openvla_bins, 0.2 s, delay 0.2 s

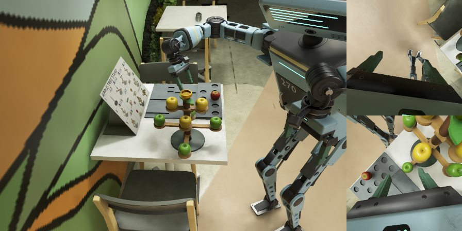R 65 -160 1458, 37 86 36, -61 52 -60, 72. L 362 85 788, 5 79 62, -39 -55 74, 110. Base. Camera 1749, -5 -79 -61

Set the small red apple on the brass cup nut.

157 126 161 126 130 125 167 128 128 128 128 128 128 255 128 128 128
